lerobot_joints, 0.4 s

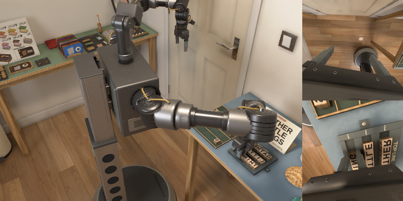R joints 101 44 -124 109 -63 -1 -129, 481 -336 24, 0 0 -100, 98 20 0, 23. L joints 124 48 -121 93 -84 22 130, 524 426 225, 0 0 -100, 0 -100 0, 110. Torso joints 677. Base. Camera -189 -1001 1070, 25 73 -63, 93 -36 -4
{"right_j1.pos": 101.0, "right_j2.pos": 44.1, "right_j3.pos": -123.7, "right_j4.pos": 108.7, "right_j5.pos": -62.9, "right_j6.pos": -0.8, "right_j7.pos": -129.2, "right_grip.pos": 21, "left_j1.pos": 124.0, "left_j2.pos": 48.1, "left_j3.pos": -121.4, "left_j4.pos": 93.3, "left_j5.pos": -84.0, "left_j6.pos": 21.7, "left_j7.pos": 130.1, "left_grip.pos": 100, "t1.pos": 677.3, "forward.pos": 0.0, "left.pos": 0.0, "turn_left.pos": 0.0}

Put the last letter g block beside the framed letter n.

{"right_j1.pos": 101.0, "right_j2.pos": 44.0, "right_j3.pos": -123.7, "right_j4.pos": 108.5, "right_j5.pos": -62.9, "right_j6.pos": -0.7, "right_j7.pos": -129.3, "right_grip.pos": 34, "left_j1.pos": 124.1, "left_j2.pos": 48.1, "left_j3.pos": -121.4, "left_j4.pos": 93.2, "left_j5.pos": -84.0, "left_j6.pos": 21.7, "left_j7.pos": 130.1, "left_grip.pos": 100, "t1.pos": 677.2, "forward.pos": 0.0, "left.pos": 0.0, "turn_left.pos": 0.0}
